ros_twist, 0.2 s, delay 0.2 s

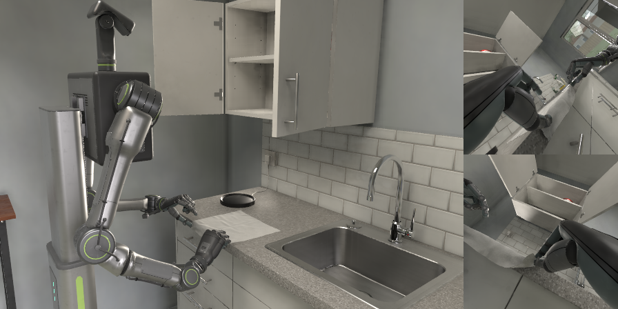R 378 -234 924, 87 36 -34, 32 12 94, 0, tips 17 47 149, 20 61 149, 7 52 85, -12 48 75, -25 47 68. L 385 11 940, 41 -75 -52, -9 54 -84, 36, tips 18 -19 148, 18 -92 149, 7 -52 89, -12 -48 79, -25 -46 71. Camera -367 -1329 1530, 57 80 -20, 81 -58 0

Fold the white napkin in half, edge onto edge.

right_twist: {linear: {x: 0.000, y: 0.000, z: 0.000}, angular: {x: 0.00, y: 0.00, z: 0.00}}
right_gripper: {position: 0.000}
right_thumb: {thumb_x: 0.000, thumb_y: 0.000, thumb_z: 0.000}
right_index: {index_x: 0.000, index_y: 0.000, index_z: 0.000}
right_middle: {middle_x: 0.000, middle_y: 0.000, middle_z: -0.013}
right_ring: {ring_x: 0.001, ring_y: 0.005, ring_z: -0.013}
right_little: {little_x: -0.003, little_y: -0.001, little_z: -0.014}
left_twist: {linear: {x: -0.001, y: 0.039, z: -0.014}, angular: {x: 0.26, y: 0.52, z: 0.09}}
left_gripper: {position: 0.046}
left_thumb: {thumb_x: 0.000, thumb_y: 0.027, thumb_z: 0.000}
left_index: {index_x: 0.000, index_y: -0.027, index_z: 0.000}
left_middle: {middle_x: 0.000, middle_y: 0.000, middle_z: 0.000}
left_ring: {ring_x: 0.000, ring_y: 0.000, ring_z: 0.000}
left_little: {little_x: 0.000, little_y: 0.000, little_z: 0.000}
